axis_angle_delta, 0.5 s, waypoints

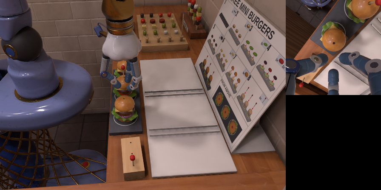R 390 -121 1054, 0 1 -100, 94 33 0, 22, tips 0 -18 146, 17 10 147, -16 9 146. Base. Camera 494 -612 1435, -9 76 -65, 99 10 -2

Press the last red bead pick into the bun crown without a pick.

position: 3.9 -16.8 -5.3; rotation: -0.94 -0.31 -0.10 0.6; gripper: 2.2; thumb: 0.0 0.0 0.0; index: 0.0 0.0 0.0; middle: 0.0 0.0 0.0
